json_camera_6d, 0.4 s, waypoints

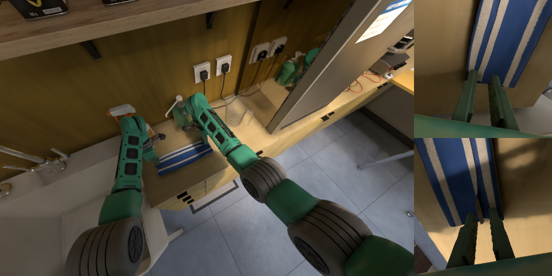R -12 23 757, 13 69 72, -45 -61 66, 20. L -250 124 701, 13 68 72, 45 60 -66, 20. Base. Camera 686, 0 -48 -88
{"right": {"position": [-0.012, 0.023, 0.757], "rotation": [-0.885, 0.405, -0.229, -0.447, -0.605, 0.659], "gripper": 0.020}, "left": {"position": [-0.250, 0.124, 0.701], "rotation": [0.884, -0.410, 0.225, 0.448, 0.604, -0.659], "gripper": 0.020}, "base": [0.000, 0.000, 0.000]}

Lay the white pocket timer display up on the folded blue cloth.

{"right": {"position": [-0.015, 0.004, 0.740], "rotation": [-0.885, 0.406, -0.228, -0.458, -0.675, 0.579], "gripper": 0.020}, "left": {"position": [-0.254, 0.104, 0.684], "rotation": [0.884, -0.411, 0.223, 0.459, 0.674, -0.579], "gripper": 0.020}, "base": [0.000, 0.000, 0.000]}
